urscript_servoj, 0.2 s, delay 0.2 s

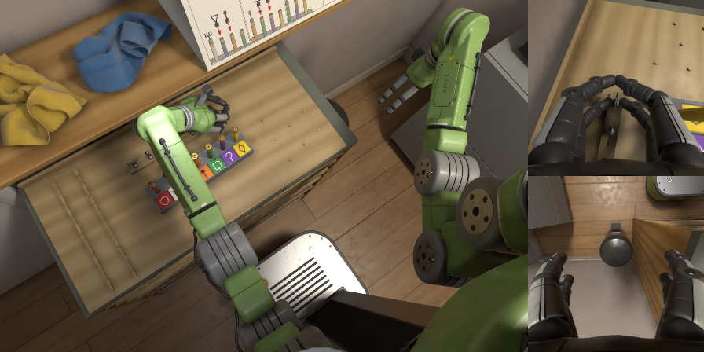R joints 42 -21 96 36 123 144 -9, 389 -471 75, 0 0 -100, 0 100 0, 126, tips 18 -74 147, 18 74 147, -18 74 147, -18 -74 147. L joints -3 12 56 31 77 -106 49, 623 -5 56, 12 -70 -71, -99 -17 0, 0, tips 18 4 146, 18 -7 146, -18 -11 146, -18 13 146. Torso joints 652. Base. Camera 252 188 894, 18 -21 -96, -56 -82 8
servoj([0.7267, -0.3589, 1.6671, 0.6295, 2.1441, 2.5176, -0.1535]) # right
rq_move(0) # right
set_thumb([0.018, -0.074, 0.147]) # right
set_index([0.018, 0.074, 0.147]) # right
set_middle([-0.018, 0.074, 0.147]) # right
set_ring([-0.018, -0.074, 0.147]) # right
servoj([-0.0540, 0.2106, 0.9791, 0.5348, 1.3429, -1.8420, 0.8491]) # left
rq_move(255) # left
set_thumb([0.018, 0.004, 0.146]) # left
set_index([0.018, -0.007, 0.146]) # left
set_middle([-0.018, -0.011, 0.146]) # left
set_ring([-0.018, 0.013, 0.146]) # left
set_torso([0.652])
set_base([0.000, 0.000, 0.0000])

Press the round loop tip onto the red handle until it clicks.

servoj([0.7268, -0.3620, 1.6696, 0.6311, 2.1437, 2.5183, -0.1542]) # right
servoj([0.0408, 0.0694, 1.1451, 0.6108, 1.4576, -1.8914, 0.9267]) # left
set_thumb([0.018, -0.003, 0.142]) # left
set_index([0.018, 0.005, 0.140]) # left
set_middle([-0.018, 0.002, 0.141]) # left
set_ring([-0.018, 0.000, 0.141]) # left
set_base([0.000, 0.000, -0.0002])
